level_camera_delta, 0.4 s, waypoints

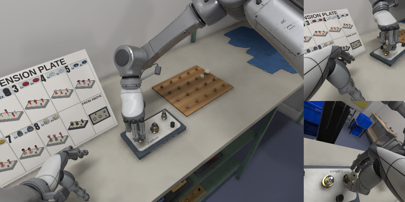R -61 525 428, 0 100 0, 3 0 -100, 36, tips 14 25 134, 25 77 135, 7 77 135, -11 43 70. L -207 523 276, 38 89 26, 31 15 -94, 104, tips 9 10 133, 25 -112 135, 6 -113 135, -11 -113 131. Base. Camera 601, -3 68 73, 100 4 0

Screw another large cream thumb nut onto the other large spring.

R499495499500500500499t500500500i501499501r500500501
